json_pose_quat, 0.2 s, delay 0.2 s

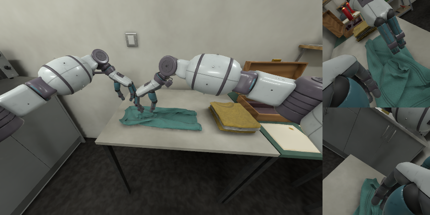R 733 109 100, -1 1 -100, 4 100 1, 30, tips 21 33 154, 30 83 155, 6 84 154. L 851 254 98, 1 0 -100, -2 100 0, 30, tips 21 -33 153, 30 -83 155, 6 -83 154. Base. Head 3 35. Camera 267 5 442, 82 4 -58, 5 -100 0
{"right": {"position": [0.733, 0.109, 0.100], "rotation": [0.004, -0.021, -1.000, -0.005], "gripper": 0.030, "thumb": [0.021, 0.033, 0.154], "index": [0.030, 0.083, 0.155], "middle": [0.006, 0.084, 0.154]}, "left": {"position": [0.851, 0.254, 0.098], "rotation": [0.007, -0.008, 1.000, -0.001], "gripper": 0.030, "thumb": [0.021, -0.033, 0.153], "index": [0.030, -0.083, 0.155], "middle": [0.006, -0.083, 0.154]}, "base": [0.000, 0.000, 0.000], "head": [0.052, 0.613]}

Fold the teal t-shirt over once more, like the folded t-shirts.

{"right": {"position": [0.716, 0.184, 0.095], "rotation": [0.000, 0.002, -1.000, -0.003], "thumb": [0.021, 0.032, 0.153]}, "left": {"position": [0.856, 0.254, 0.092], "rotation": [0.005, 0.004, 1.000, -0.002], "thumb": [0.022, -0.033, 0.153], "index": [0.030, -0.084, 0.155], "middle": [0.006, -0.083, 0.155]}}
